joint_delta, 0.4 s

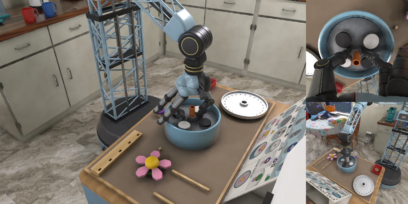R joints 55 85 50 75 108 -53 -42, 754 -349 94, 0 0 -100, -59 -81 0, 42, tips 0 -34 176, 30 121 160, 0 31 178, -30 124 157. Torso joints 783. Camera 1179 -950 666, -59 57 -58, 71 70 -4

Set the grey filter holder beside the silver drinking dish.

R500501500499500501500501t500501500i500504496m500500500r500500499
